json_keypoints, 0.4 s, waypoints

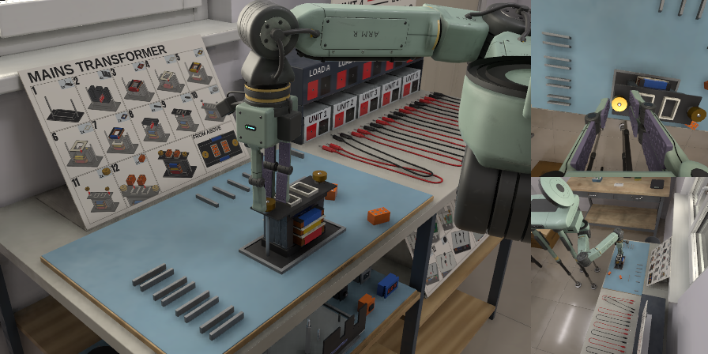R 574 -85 128, 0 0 -100, 1 -100 0, 31. Base. Camera 171 516 512, 50 -74 -44, -83 -56 0
{"arm": {"points": [574.3, -84.7, 248.3, 574.1, -59.0, 128.3, 574.5, -110.2, 128.3]}, "base": [0.0, 0.0, 0.000]}

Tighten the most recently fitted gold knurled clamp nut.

{"arm": {"points": [575.1, -84.4, 248.4, 554.6, -68.5, 128.5, 595.3, -99.7, 128.4]}}
